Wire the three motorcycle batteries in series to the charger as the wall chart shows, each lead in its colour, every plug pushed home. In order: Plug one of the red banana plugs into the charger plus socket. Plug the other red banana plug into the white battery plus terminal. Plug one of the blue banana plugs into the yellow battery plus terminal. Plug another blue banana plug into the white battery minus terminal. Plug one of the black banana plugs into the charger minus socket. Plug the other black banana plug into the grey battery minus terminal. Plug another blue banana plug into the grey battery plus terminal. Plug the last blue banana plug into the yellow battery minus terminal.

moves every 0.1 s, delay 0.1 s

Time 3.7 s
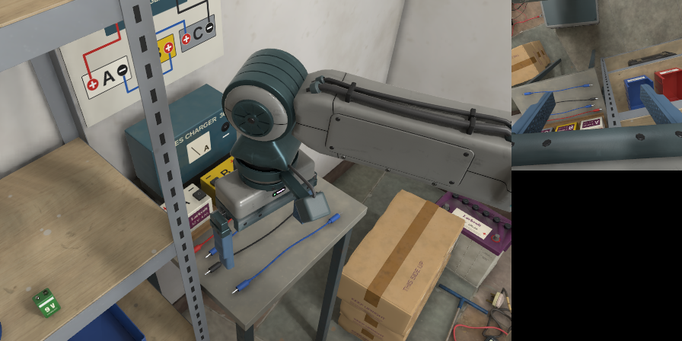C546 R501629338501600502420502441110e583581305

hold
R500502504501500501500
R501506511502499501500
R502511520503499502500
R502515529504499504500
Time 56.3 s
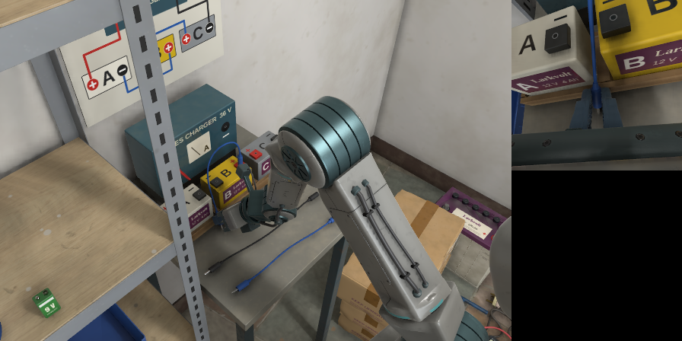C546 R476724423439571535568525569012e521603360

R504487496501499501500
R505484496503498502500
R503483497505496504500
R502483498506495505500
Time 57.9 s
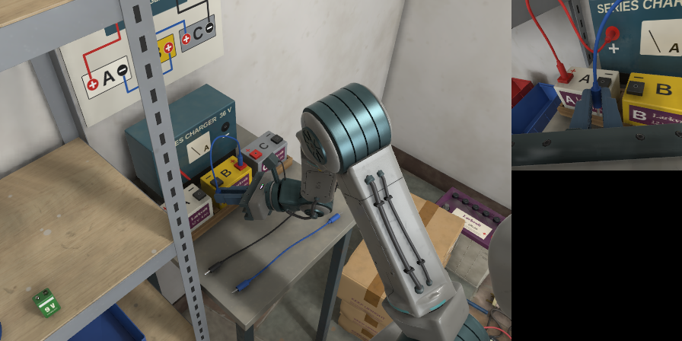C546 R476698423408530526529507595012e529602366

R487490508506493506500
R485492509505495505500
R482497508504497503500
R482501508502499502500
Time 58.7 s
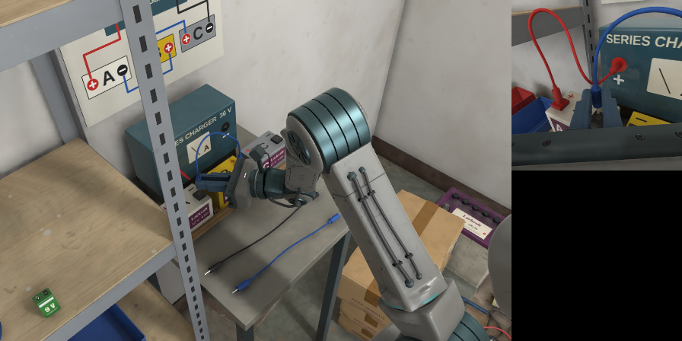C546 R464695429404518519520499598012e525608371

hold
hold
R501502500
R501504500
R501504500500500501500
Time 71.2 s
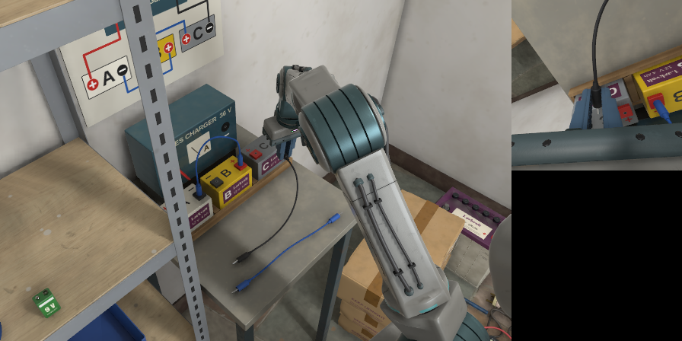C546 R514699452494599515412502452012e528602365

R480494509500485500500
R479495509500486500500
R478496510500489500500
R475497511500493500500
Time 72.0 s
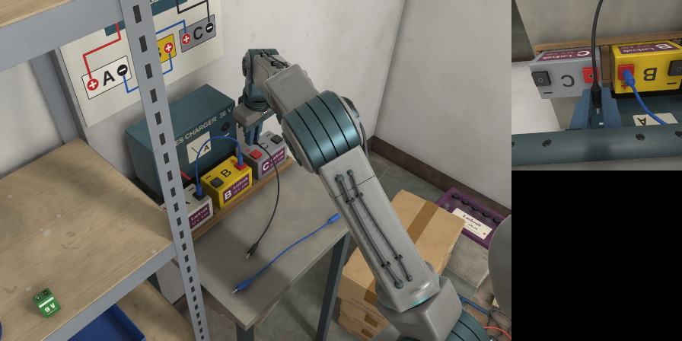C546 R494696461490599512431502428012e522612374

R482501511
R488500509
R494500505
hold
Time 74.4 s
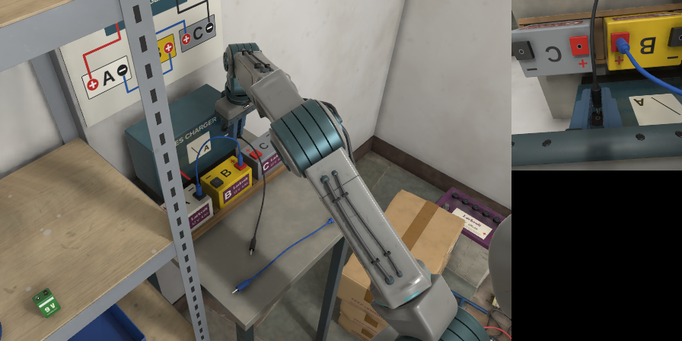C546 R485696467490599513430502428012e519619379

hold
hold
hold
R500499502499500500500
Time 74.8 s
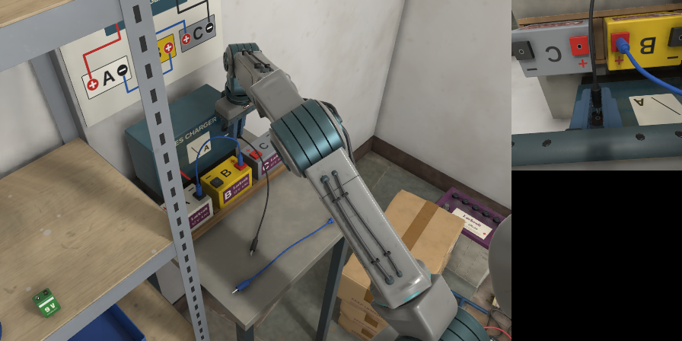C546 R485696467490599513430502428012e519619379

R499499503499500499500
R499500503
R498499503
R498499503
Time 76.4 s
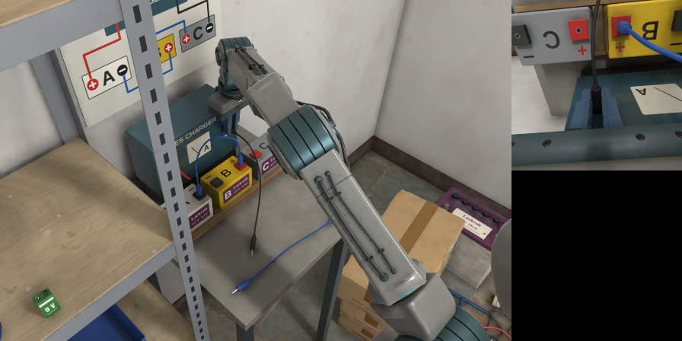C546 R482696471492599510431502428012e518626384

R495499506
hold
hold
R497500505
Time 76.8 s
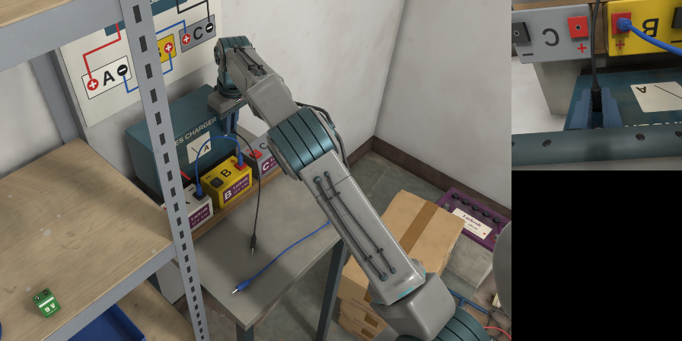C546 R481696471492599510431501428012e518627386

R498500504
R499500503
R500499501
R501499500
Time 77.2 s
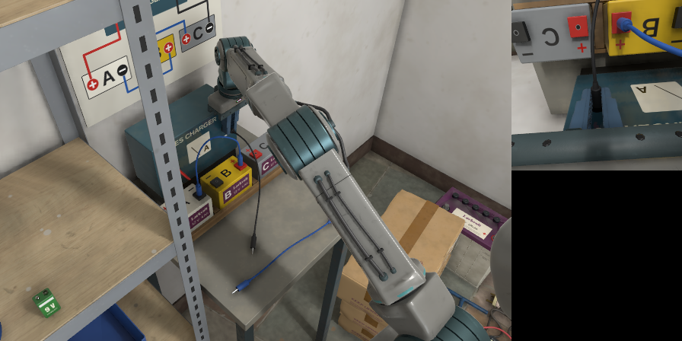C546 R481696471491599511431502428012e518626385

hold
R502499499
hold
hold
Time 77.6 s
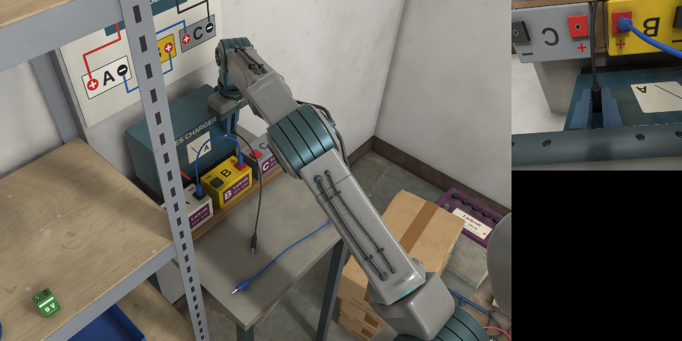C546 R481696471491599512431502428012e518625384

hold
hold
hold
hold
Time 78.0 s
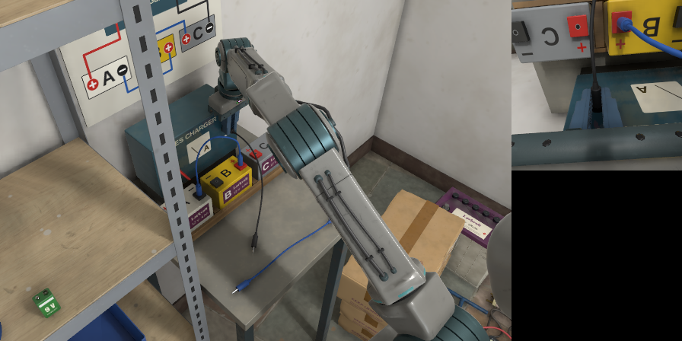C546 R481696471490599512431502428012e518625384

hold
hold
R501499500499500500515
R501499500499500500512
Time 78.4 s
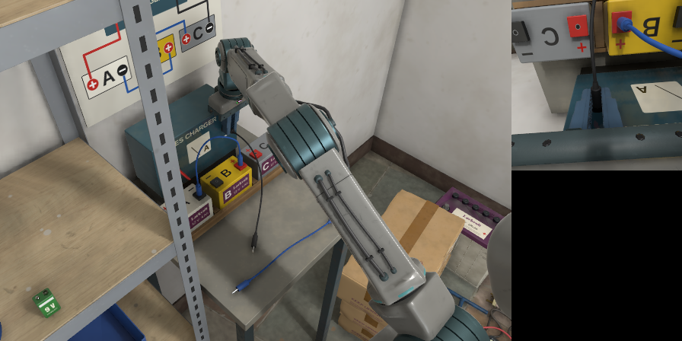C546 R481696471490599511431502428012e518625384

hold
R500500500
hold
hold
hold
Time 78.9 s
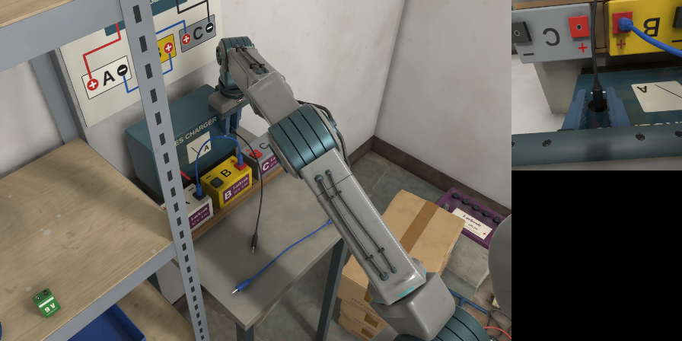C546 R482696472490599511430501428024e518625384

hold
R502493498
R505486496
R511482491501496499500
R517482488500492499500
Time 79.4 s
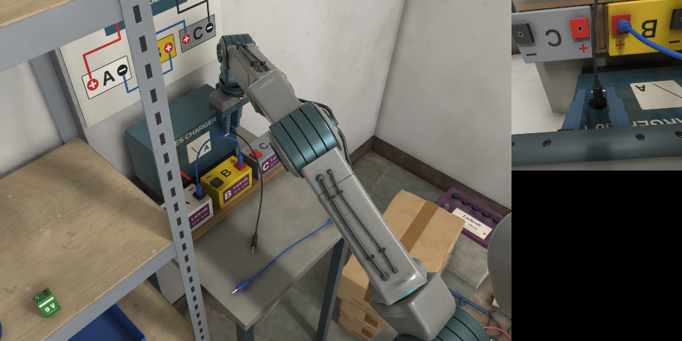C546 R483692470491599511431502428024e520621382

R523483485500489499500e510476484
R528487483500487499500
R527491481501484499500
R525493482501483498500
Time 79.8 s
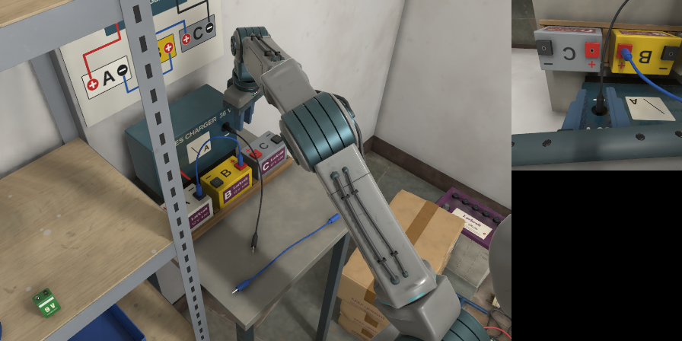C546 R493686463490599510445503416024e525610374

R521497483500483498500
R516500483500483498500
R511503484500483498500
R507505485500483498500
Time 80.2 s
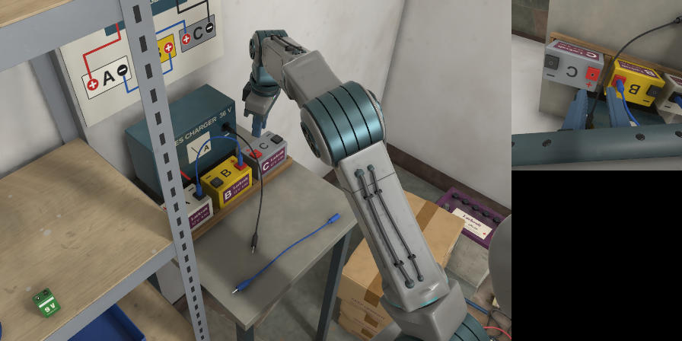C546 R501685456490599509466505406024e530604370

R505506486500482498500
R505506486501482499500
R505506486501483499500
R505506486500483498500
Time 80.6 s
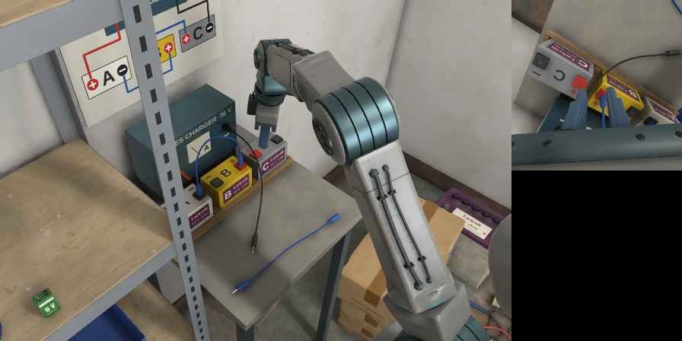C546 R504688448490599507495507400024e534600366

R505507486500483498500
R506506486500483498500
R506506486501483499500
R505506487501483499500e503495492
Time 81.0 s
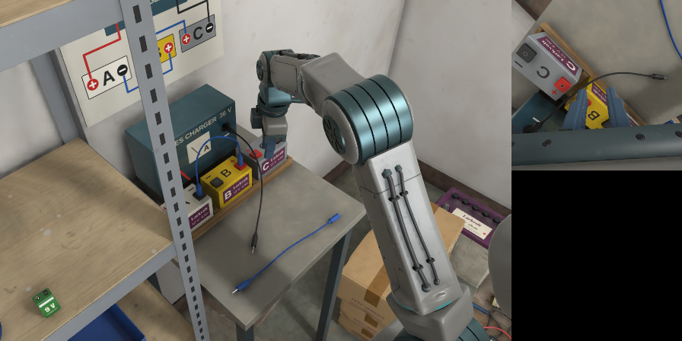C546 R506690443491599505518506402024e536598364

R504506486500483498500
R503507485500483498500
R503508484500483499500
R501509482501482499500
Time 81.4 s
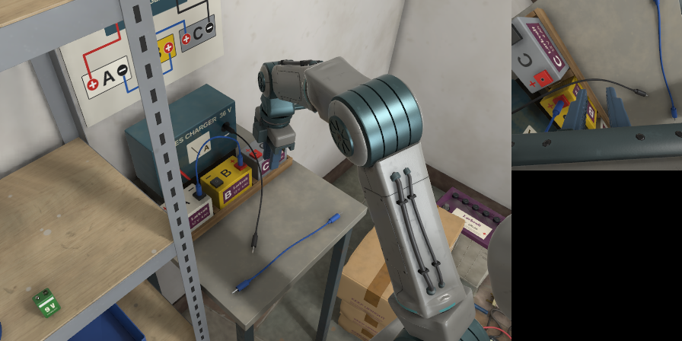C546 R508693437492600504543507410024e538596361

R497512481501483498500
R494514480500483498500
R493515479500483498500
R492515478501483499500
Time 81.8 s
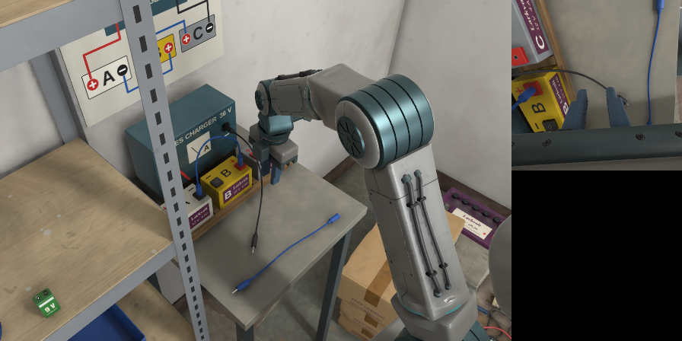C546 R507698429494600502565506424024e539594359

R491515478501483499500
R491515478500482498500
R492516479500482498500
R492516479501483499500
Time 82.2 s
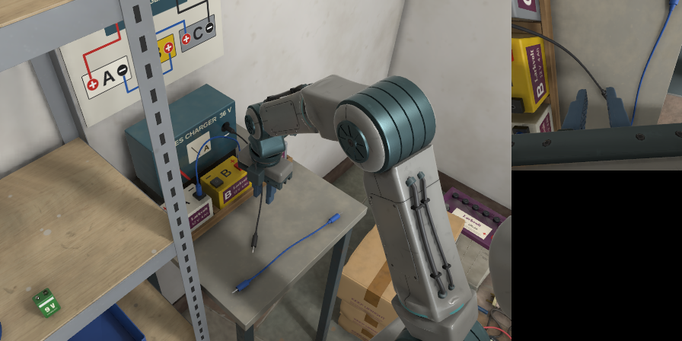C546 R503706418496600502585504447024e538593356

R492516479501483499500
R492516481500483499500
R494518484500484499500
R496519488500486499500
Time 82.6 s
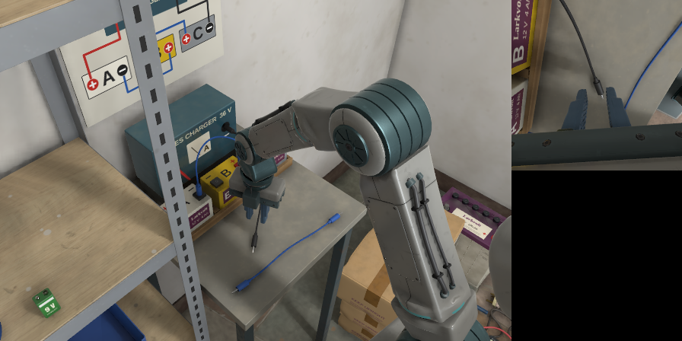C546 R500712411497600502595503468024e537593356

R498517494500489499500
R500513499500492499500
R500507500
R500503500500499500500
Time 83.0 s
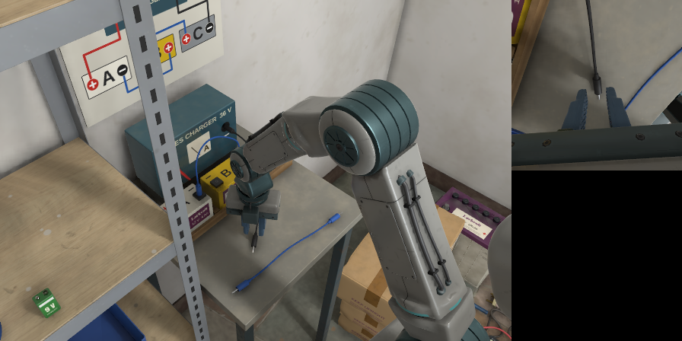C546 R499719408498600501599502485024e534596358

R500500500
hold
hold
hold
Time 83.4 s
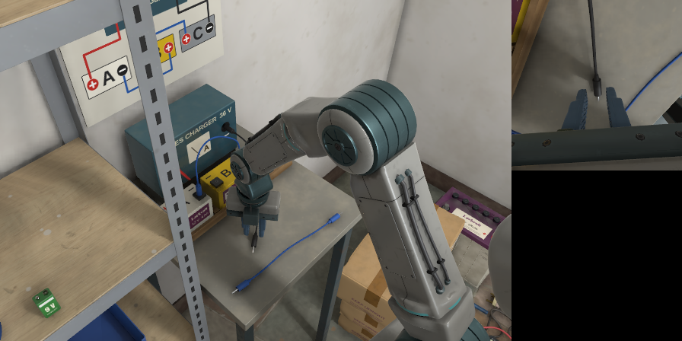C546 R499720408498600501599502485024e534596358

R500503500501500500500
R500506500502500500500
R500509499503500500500
R500511499504501499500
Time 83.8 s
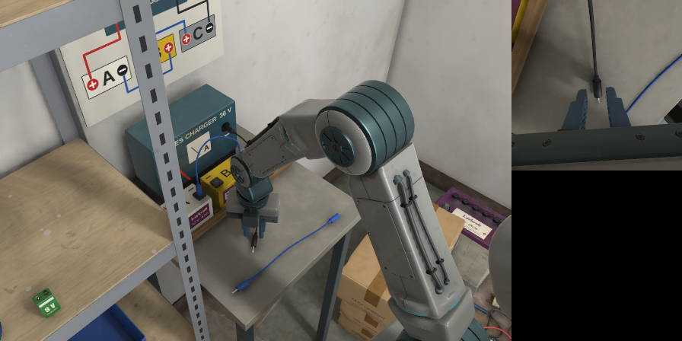C546 R499722408498600503599502485024e533596358

R500513500504501499500
R500513500504501500500
R501510500504501500500
R501506500
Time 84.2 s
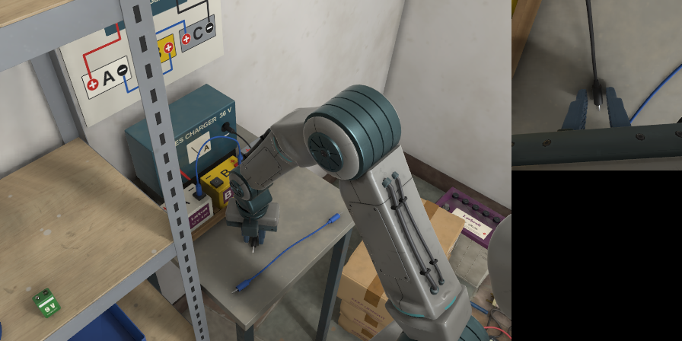C546 R499727408499600509599502484024e530598358

R500503500
hold
hold
hold
R500500500501500500476
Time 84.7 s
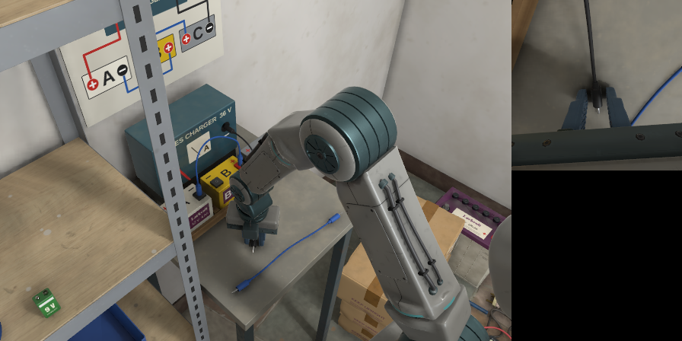C546 R499728408500599510599502484024e528598358

hold
hold
R500500500
hold
hold
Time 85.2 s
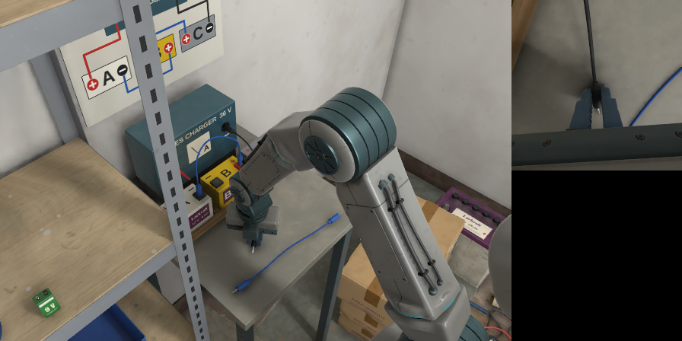C546 R499728408500599511599502484012e528598358

R500494500e500498495
R500488500
R501482501501500500500
R502479504503499501500
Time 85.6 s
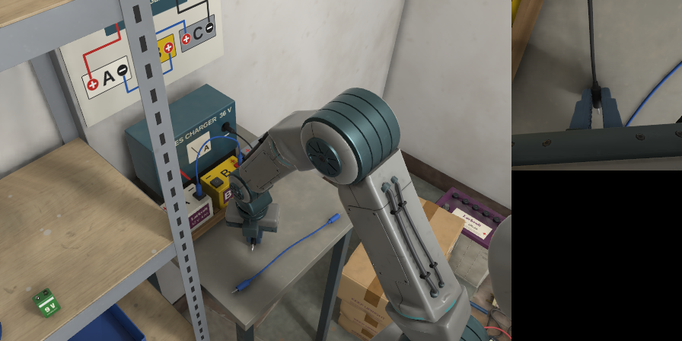C546 R499725408500599512599502484012e529597356

R503480507506498503500
R504483510509496504500
R505485512512495505500
R506486515513495506500
